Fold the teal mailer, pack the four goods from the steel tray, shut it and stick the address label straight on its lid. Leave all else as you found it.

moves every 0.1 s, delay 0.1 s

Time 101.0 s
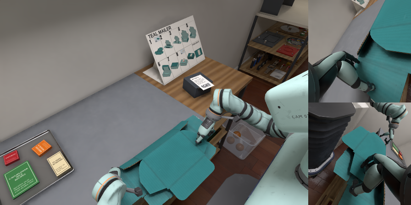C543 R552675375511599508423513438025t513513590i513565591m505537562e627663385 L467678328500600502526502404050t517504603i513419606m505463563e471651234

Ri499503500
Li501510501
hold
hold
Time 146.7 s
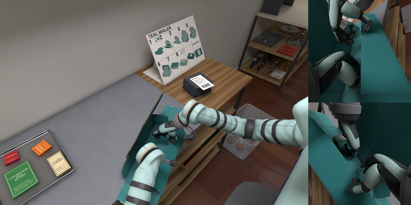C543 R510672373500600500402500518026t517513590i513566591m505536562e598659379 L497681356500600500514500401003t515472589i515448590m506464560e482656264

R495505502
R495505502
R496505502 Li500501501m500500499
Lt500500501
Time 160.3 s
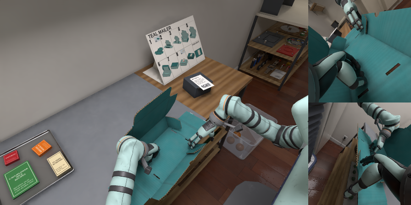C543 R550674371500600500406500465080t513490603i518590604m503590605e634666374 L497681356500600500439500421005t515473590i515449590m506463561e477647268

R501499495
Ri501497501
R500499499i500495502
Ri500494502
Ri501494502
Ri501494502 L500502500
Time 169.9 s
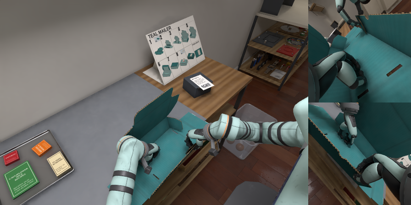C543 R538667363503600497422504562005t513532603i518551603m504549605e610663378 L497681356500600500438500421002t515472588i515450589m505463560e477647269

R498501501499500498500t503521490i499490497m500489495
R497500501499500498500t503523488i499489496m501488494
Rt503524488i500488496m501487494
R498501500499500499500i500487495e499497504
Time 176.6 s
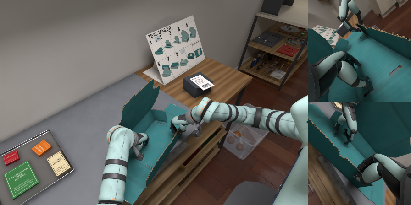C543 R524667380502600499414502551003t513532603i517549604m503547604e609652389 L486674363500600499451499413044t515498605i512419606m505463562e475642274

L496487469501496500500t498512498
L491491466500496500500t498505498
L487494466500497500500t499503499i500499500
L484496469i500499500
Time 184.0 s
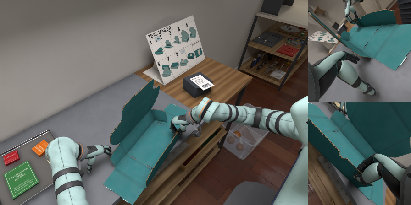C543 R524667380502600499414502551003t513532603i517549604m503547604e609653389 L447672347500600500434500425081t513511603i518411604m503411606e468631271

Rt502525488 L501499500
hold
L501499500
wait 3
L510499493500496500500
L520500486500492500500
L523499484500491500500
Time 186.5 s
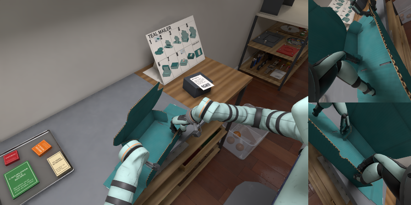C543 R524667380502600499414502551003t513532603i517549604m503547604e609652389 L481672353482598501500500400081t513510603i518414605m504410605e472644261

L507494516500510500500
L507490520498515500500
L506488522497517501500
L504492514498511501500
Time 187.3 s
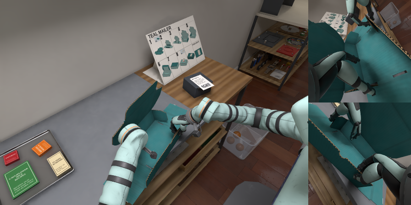C543 R524667380502600499414502551003t513532603i517549604m503547604e609653389 L484668363481598501477497403081t513510603i518414605m504410605e472639271

L500499500
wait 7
L498499497499504500500t500492501i500502500m500505500
L496498494498508501500t500490501i500504500m500506500
L495497492497510502500i500503500m500506500
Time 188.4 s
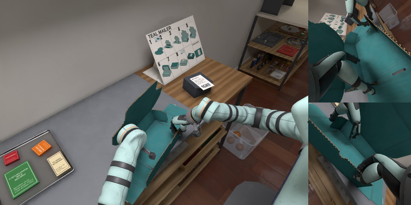C543 R524667380502600499414502551003t513532603i517549604m503547604e609653389 L483668361481598501471495404076t513505604i518418606m504414605e471639270

L495497492497511503500t499493501i500500499m500506501
L495497492497512503500t499493500i500497498m500506500
L495498492497512503500t500494500i500497498m500506500
L494498492497510502500t500495500i500492498m500505500
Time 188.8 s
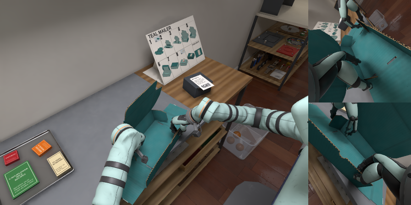C543 R524667380502600499414502551003t513532603i517549604m503547604e609653389 L480667358477597501455490411062t513496604i517421607m504421605e470636269

L495497493497508502500t500495500m500505500
L498498496498505501500t500495500m500505500
Lt500495500m500505500
Lt500496500m500505500
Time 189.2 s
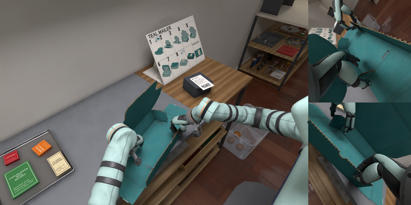C543 R524667380502600499414502551003t513532603i517549604m503547604e609653389 L479667356475597500448486415058t513491604i517413605m504427605e469635268

Lt500496500m500505500
Lt500496500m500505500
Lm500505500
Lt500497500m500505500
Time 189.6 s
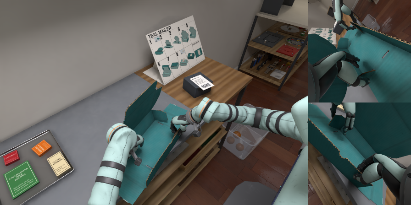C543 R524667380502600499414502551003t513532603i517549604m503547604e609653389 L479667356475597500448486415051t513486604i517413605m504433605e469635268

Lm500505500
Lt500497500m500505500
Lm500505500
Lt500498500m500505500
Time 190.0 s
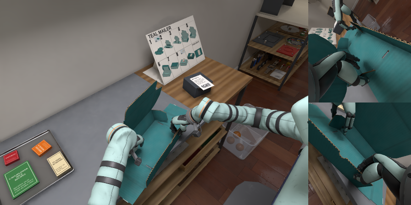C543 R524667380502600499414502551003t513532603i517549604m503547604e609653389 L479667356475597500448486415045t513484604i517413605m504439605e469635268

Lt500498500m500505500
Lt500497500m500505500
Lm500505500
L500498500t500497500m500505500
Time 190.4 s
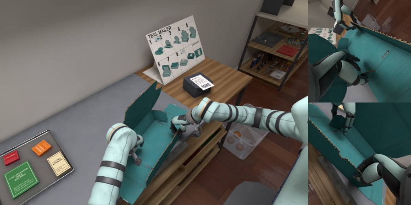C543 R524667380502600499414502551003t513532603i517549604m503547604e609653389 L479667356475597500448486415039t513481604i517413605m504445605e469635268

Lt500497500m500505500
Lt500497500m500505500
Lt500497500m500505500
Lt500497500m500505500
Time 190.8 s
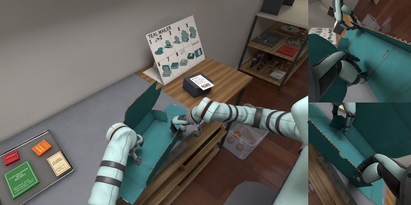C543 R524667380502600499414502551003t513532603i517549604m503547604e609653389 L479667356475597500448486415034t513478605i517413605m504451605e469635268

Lt500497500m500505500
Lt500497500m500505500
Lt500497500m500504500
Lt500497500
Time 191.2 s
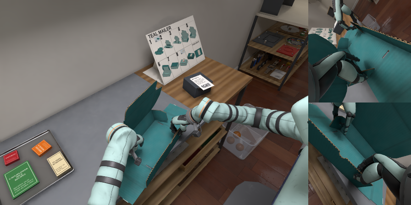C543 R524667380502600499414502551003t513532603i517549604m503547604e609653389 L479667356475597500448486415027t513475605i517413605m504457605e469635268

Lt500496500
hold
Lt500496500
Lt500497499i500502501m500502499
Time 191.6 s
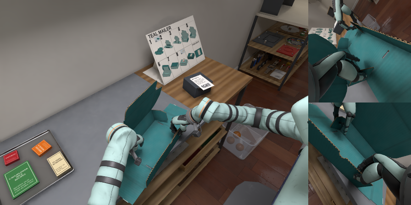C543 R524667380502600499414502551003t513532603i517549604m503547604e609653389 L479667356475597500448486415024t513472605i517413605m504458606e469635268

Lt501490496i500508502m500505497
Lt501483493i500513503m500507496
Lt502482492i500513502m500508495
Lt501485494m501510495
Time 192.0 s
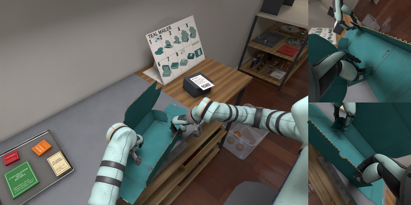C543 R524667380502600499414502551003t513532603i517549604m503547604e609653389 L479667356475597500448486415014t513467603i517425608m502457606e469635268

Lm502511494
Lt502485493i500504500m502513493
Lt502481491i500507501m501515492
Lt502480490i500507500
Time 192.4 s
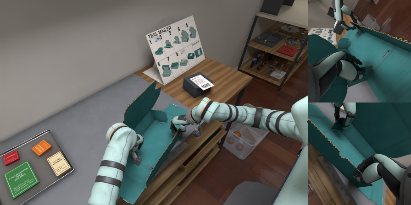C543 R524667380502600499414502551003t513532603i517549604m503547604e609653389 L479667356475597500448487416009t514466603i517432608m504456606e469635268

Li500506500m500516491
hold
Lt502471489i500510495m502520489
hold
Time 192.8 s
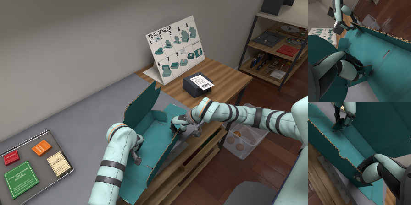C543 R524667380502600499414502551003t513532603i517549604m503547604e609653389 L479667356475597500448487416004t514464603i517440607m504455606e469635268

hold
Lt502475488i500500499m502524486
Rt502525487i500491497
L499502499497499499500
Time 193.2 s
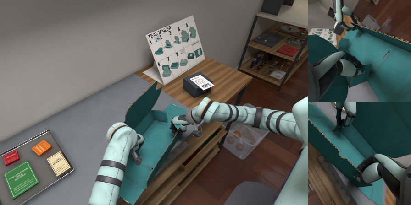C543 R524667380502600499414502551003t513532603i517549604m503547604e609653389 L479666357475597500448487416000t514460604i517446603m503453608e469634268

L500504498493498497500
L501505498491497494500
L501505498490497493500t500477488m502524486
L500505498489497493500
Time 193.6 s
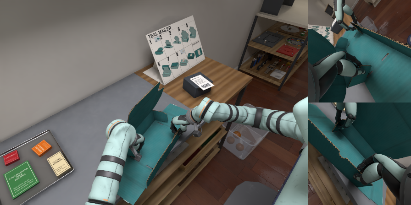C543 R524667380502600499414502551003t513532603i517550604m503547604e609653389 L481668356483598489448481416000t514461604i517446604m503453608e469632272

L500505498489497493500m502522488
L500506498490496493500
L500506498490496492500
L499506498490496491500
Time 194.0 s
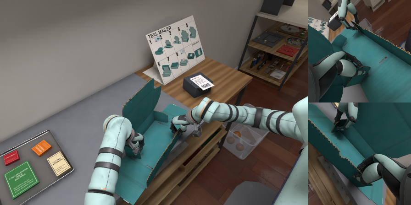C543 R524667380502600499414502551003t513533603i517550604m503547604e609653389 L481668356494597476449476417000t515462605i517446604m502454608e470629277

L499506498491496490500
hold
L500505497496499497500t498474487m503523487
hold
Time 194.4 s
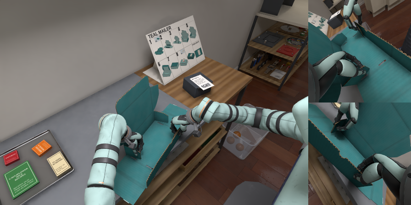C543 R524667380502600499414502551003t513533603i517550604m503547604e609653389 L482669356503595470450476417001t515463605i517446604m502454608e471629280

hold
L500504496503501503500
L500503495509502507500
L499502495512502508500e498516480
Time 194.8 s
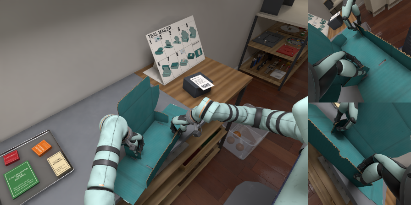C543 R524667380502600499414502551003t513533603i517550604m503547604e609653389 L482669356497597478449479416000t514462605i517446604m502454608e470630276

L499502495514502508500t498475488
L499501496514502507500t498476488m503525485
L499501497513501506500
L499501497508500504500m503527483
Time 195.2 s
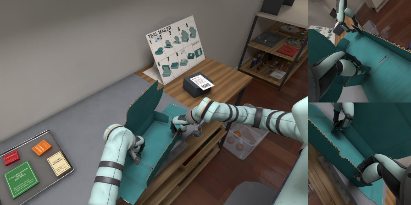C543 R524667380502600499414502551003t513533603i517550604m503547604e609653389 L482669355486599499448492415000t514460604i517446604m503453608e470638267

hold
hold
Lt498479489
L500501498500499499500t498484492m502518490
L506501490501498497500t499494498m501508497
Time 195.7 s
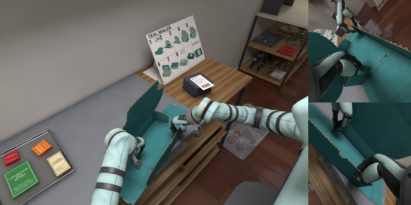C543 R524667380502600499414502551003t513533603i517550604m503547604e609653389 L482669355484599502448493415000t513460604i517446604m503453608e470639265

L513501480501498494500t500501500m501500500
L512501475501497493500t500501500i500498500m501499500
L508501474500496493500t500501499i500497500m500498499
Rt503523488i500490495m502484491 L502501472499497494500t500501499i500497500m500498499
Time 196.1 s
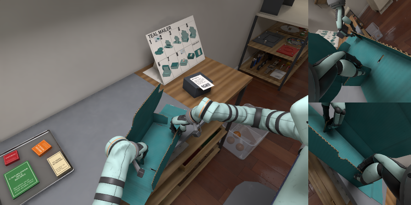C543 R524668380502600499414502551003t511533603i517550604m503549605e609653389 L486670347492600503451499413003t513464605i517445604m503451609e469641255

R501503500 L495501471498498495500t501506500i500493501m500495499
L492501471498497496500t500518499i500487501m501489498
Ri499491497m503483491 L492500470498497497500t501525499i500482502m501486497
L492499470498497499500t500523499i500483501m501487497e501497470
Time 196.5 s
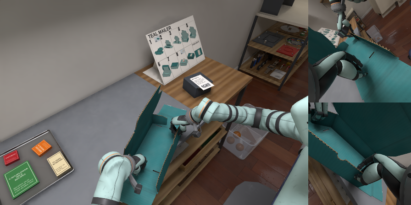C543 R524668380502600499414502551003t510532603i517549603m501548605e609653389 L484671334499600502455501411023t513474604i517434605m503442607e468640241

L492500470499497500500t500519500i500483500m500485498
R501503500 L494500471499497500500t499516500i500488499m500484499
L497500473499496500500t500516500i500492499m500482500
Rt504523489m499484491 L503500474500496500500t500514499i500496499m500484500
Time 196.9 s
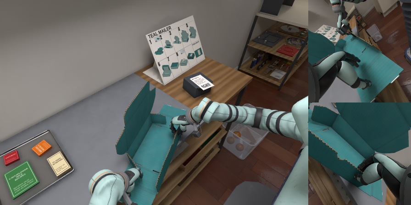C543 R524668380502600499414502551003t511533603i517549604m505549605e609653389 L481671321499600501459500409067t513498604i517414605m504423605e470637228

L510500475500496500500t500510499m500490500
L519499479500495499500
L525498485499495499500
L525499496499497500500
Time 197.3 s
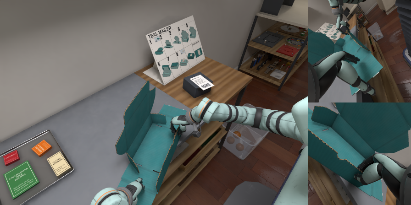C543 R524668380502600499414502551003t512533603i517549604m505549605e609653389 L487671311500600501466501406081t513511603i517413605m504410605e472635218

L524500507500497500500
Rt505523489m499483491 L522500517e499517523
L518500522500498500500
L511499515i501498499
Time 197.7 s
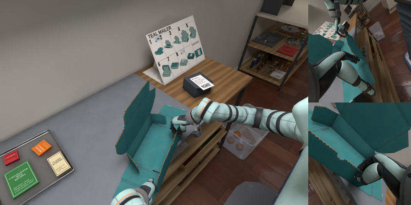C543 R524668380502600499414502551003t512533603i517549604m505549605e609653389 L497672315499600501470500405081t513511603i517413605m504410605e472641226

R501503499 L504498505500500500500i501497499
hold
Li501496498
L501499500
